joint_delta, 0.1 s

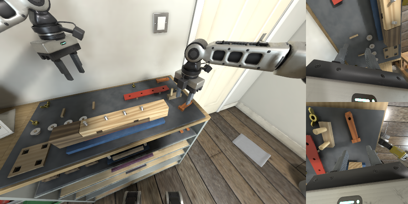R joints 98 35 -99 93 96 -85 -68, 472 -142 96, -1 0 -100, -81 -59 1, 52. L joints 101 52 -82 86 96 -107 -70, 481 302 220, 0 0 -100, -97 26 0, 48. Torso joints 406. Base. Head 0 45. Camera 121 0 422, 71 0 -71, 0 -100 0

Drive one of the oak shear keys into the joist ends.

R467501489499467531476500 B500500500
